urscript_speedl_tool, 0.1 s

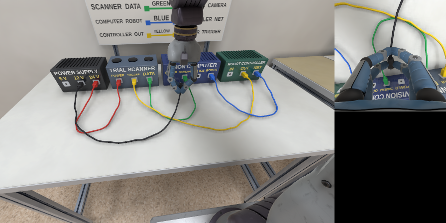R 48 257 400, 0 100 -2, -100 0 7, 0, tips 19 -3 146, 18 7 147, -18 13 145, -18 -12 145. Base. Head -7 43. Camera 1173, 0 68 73, 100 0 0

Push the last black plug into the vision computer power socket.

speedl(in_tool([-0.112, 0.063, 0.060, -0.04, 0.01, -0.63]), a=5)
rq_move(255)
set_thumb([0.000, 0.000, 0.000])
set_index([0.000, 0.000, 0.000])
set_middle([0.000, 0.000, 0.000])
set_ring([0.000, 0.000, 0.000])
set_base([0.000, 0.000, 0.00])
set_head([0.00, 0.00])
